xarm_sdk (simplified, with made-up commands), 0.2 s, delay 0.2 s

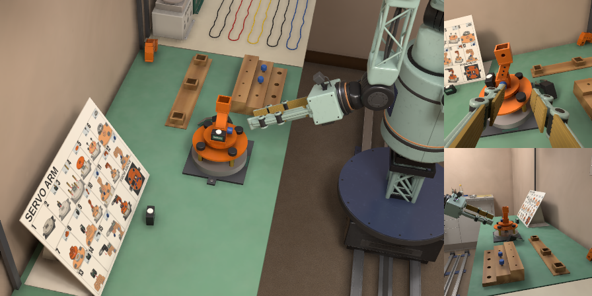R 548 450 143, 89 4 -46, -12 -94 -31, 53. Base. Camera 426 1780 1339, 12 -70 -71, -98 -20 4
arm.set_servo_cartesian([548.3, 450.1, 142.6, -145.8, -56.0, -36.7])
arm.set_gripper_position(255)
base.move(0.0, 0.0, 0.0)

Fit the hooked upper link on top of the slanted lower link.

arm.set_servo_cartesian([590.8, 419.8, 141.5, -143.4, -38.8, -43.3])
